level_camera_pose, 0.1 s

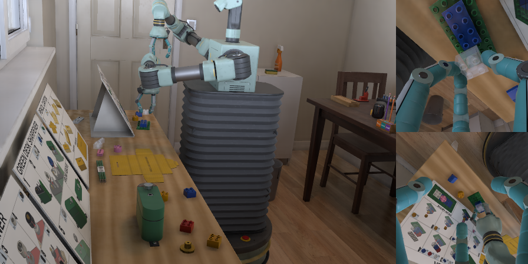R -194 273 2275, 1 100 -1, 53 -1 -85, 83, tips 0 -50 147, 43 24 147, -43 25 147. L -206 523 2043, 0 100 -1, -100 0 -7, 18, tips 0 36 147, 5 -6 146, -6 -6 146. Base. Camera 598, 2 29 96, 100 -7 0
R451568819501600499553499415083t500500500i500500500m500500500 L449631761500600499400500493018t500500500i500500500m500500500 B500500500

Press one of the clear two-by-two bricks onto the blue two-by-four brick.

Rm500499500 L448634764500600500400500494004t500484495i486511489m515512489
